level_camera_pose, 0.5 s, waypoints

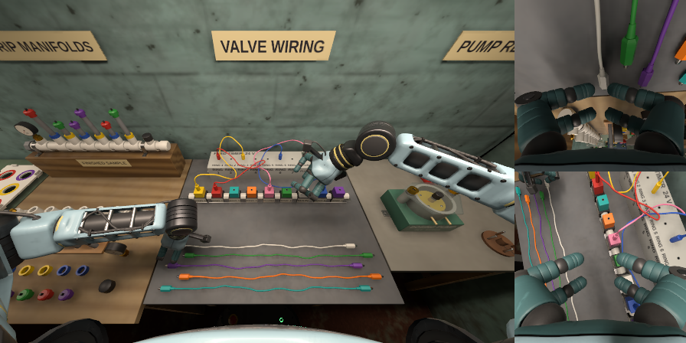R 114 399 308, -56 81 15, 25 0 97, 37, tips 19 -27 112, 19 27 111, -19 27 111, -19 -26 111. L -265 565 192, -42 91 5, -13 0 -99, 13, tips 19 16 107, 19 -14 106, -19 -13 106, -19 14 106. Base. Head 0 49. Camera 590, 0 75 66, 100 0 0
R529600327444581515525500597037t500500500i500500500m500500500r500500500 L434641298458591505487500401013t500500500i500500500m500500500r500500500 B500500500 E500500

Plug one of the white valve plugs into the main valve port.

Ri500501500 L435649298465593507483500401015t500500501i500498503m500497503r500502503
